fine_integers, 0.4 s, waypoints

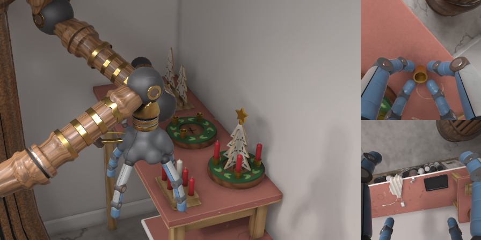R 677 -41 343, 0 0 -100, 0 100 0, 195, tips 0 -110 179, 109 0 179, 0 109 179, -109 0 179. L 198 545 32, 0 0 -100, -55 -84 0, 44, tips 0 32 179, 31 0 179, 0 -32 179, -31 0 179. Base. Camera 1312 -848 1147, -48 72 -51, 82 57 3
67698,-4078,34270,1,-31398,11,19540,0,-10959,17893,10937,-9,17900,1,10939,17898,-10937,-8,17899,19794,54507,3205,30116,-8933,15,4353,0,3151,17883,3128,31,17881,-23,-3162,17884,-3134,-32,17900,0,0,0

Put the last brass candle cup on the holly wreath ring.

67676,-4097,34263,-1,-31407,-1,19540,0,-10955,17894,10935,-12,17901,1,10935,17901,-10935,-12,17901,19801,54422,2911,30113,-8926,-5,4202,0,2896,17883,2873,31,17883,-23,-2917,17883,-2884,-37,17899,3,1,2
